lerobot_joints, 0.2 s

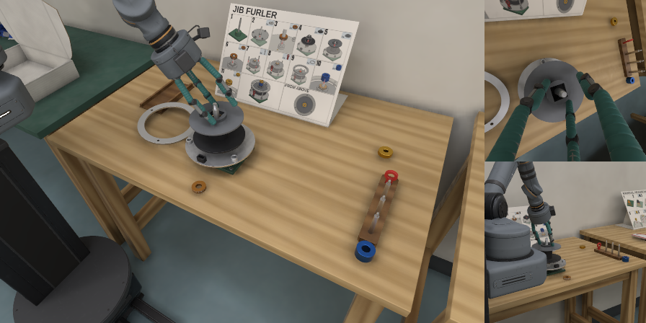R joints -85 49 39 107 -33 8 125, 497 437 158, 42 23 -88, 77 42 48, 66. Torso joints 810. Base. Camera 921 -99 631, -40 59 -70, 86 51 -6
{"j1.pos": -84.7, "j2.pos": 49.1, "j3.pos": 38.8, "j4.pos": 107.1, "j5.pos": -33.2, "j6.pos": 7.8, "j7.pos": 125.4, "grip.pos": 51, "t1.pos": 810.3, "forward.pos": 0.0, "left.pos": 0.0, "turn_left.pos": 0.0}

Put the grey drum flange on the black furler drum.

{"j1.pos": -84.9, "j2.pos": 49.3, "j3.pos": 39.4, "j4.pos": 106.7, "j5.pos": -33.3, "j6.pos": 7.8, "j7.pos": 125.5, "grip.pos": 49, "t1.pos": 809.9, "forward.pos": 0.0, "left.pos": 0.0, "turn_left.pos": 0.0}
